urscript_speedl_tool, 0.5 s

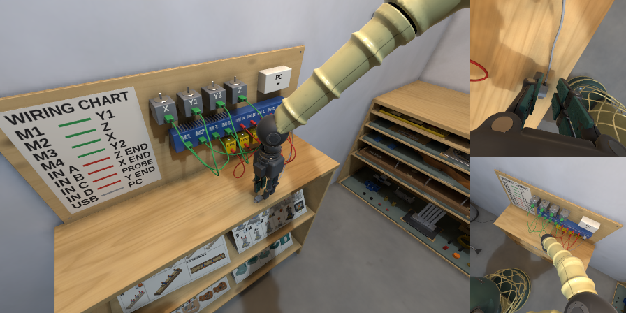R 105 539 478, 1 100 0, 68 -1 -73, 28. Camera 1387, 0 64 77, 100 -1 0

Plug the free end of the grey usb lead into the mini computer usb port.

speedl(in_tool([0.000, -0.006, 0.013, 0.00, 0.00, -0.04]), a=5)
rq_move(191)
